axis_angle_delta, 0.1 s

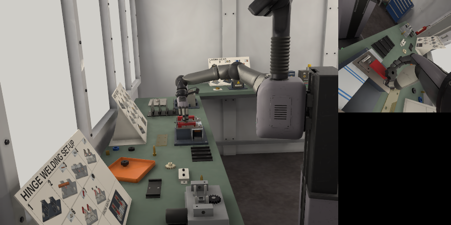R 482 -292 968, 0 -1 -100, -25 97 -1, 35, tips 13 15 104, 20 63 106, 6 63 105, -9 34 55. Base. Camera 110 1194 1403, 28 -93 -25, -96 -28 -5

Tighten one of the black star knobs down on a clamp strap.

position: 0.1 0.1 0.0; rotation: 0.02 0.00 1.00 24.5; gripper: 2.8; thumb: 0.0 0.4 0.0; index: 0.0 -0.6 0.0; middle: 0.0 -0.5 0.0; ring: 0.0 0.0 -0.1
base: 0.0 0.0 0.0
